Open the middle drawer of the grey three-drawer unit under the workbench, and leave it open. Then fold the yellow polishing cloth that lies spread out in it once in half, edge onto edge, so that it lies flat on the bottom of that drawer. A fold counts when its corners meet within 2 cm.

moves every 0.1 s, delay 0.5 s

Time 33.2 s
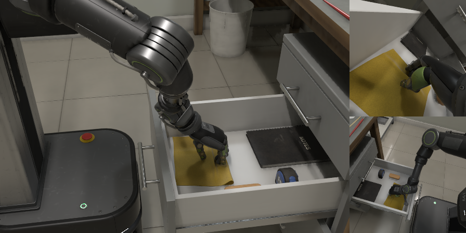C536 R524685457499600500599501512026t516532614i525580614m506568614r489568611l472576599e495579403

Rt500505499i500501500l500497500
Rt501512496i500499500m500498499l500497500
Rt502519493i500496500m500496499
Rt502518492i499493499
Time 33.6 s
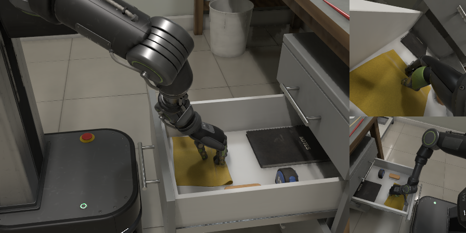C536 R524685457498600500599502512016t517536613i525574614m506564614r489564611l472571599e495579403

Ri499494499m500496499r500499500
Rt501509496m500496499r500498500l501498500
Rt501507497
Rt500505499i500498500r500498500
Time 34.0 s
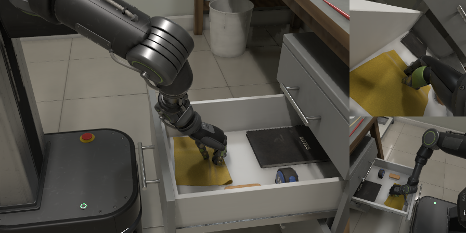C536 R524685457498600500599502512005t517543612i525568614m506562614r489563611l472565600e495579403

Rm500496499l500499500
Rt500504499l500499500
Rr500499500l500499500
Rm500496499l500499500
hold
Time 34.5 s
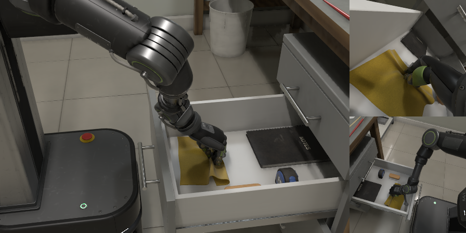C536 R524685457498600500599502512000t518550609i524565613m506561614r489561611l472563599e495579403

Rt500504499r500499500
Rl500499500
Rm500496499
hold
Rt500505498i500497499m500495499r500499500l500499500
hold
R499502500500500500500t500504499m500496499
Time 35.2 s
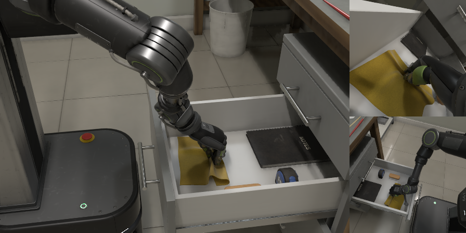C536 R524685457498600500599502512000t518550611i524565613m506560614r489559611l472561599e495579403

R500502500t499498500m500499499r500502500l500502500
R500502500500500499500t499489501i500501500m500504499r500507500l500506500
R501502500t499486502i501502501m500507500r500507500l500507500
R501501500500500499500t499487502i501502501m500506501
R502500501500500499500t499484501i501507501m500511501r500507500l500509500
R501501501500500499500t499488500i500503500m501507501r500503500l499506500
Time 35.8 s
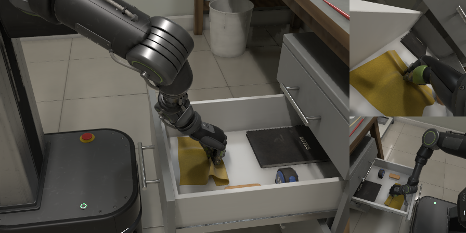C536 R524685457499600500599501512000t518549612i524564613m506559615r489558611l472559599e495579403

R501501501500500499500t499484499i500508501m501512501r500507500l500509500
R501501500t500486500m501510501l500506500
R501501500500500499500t500493501m500510501l500507500
Rt500502501m500507501
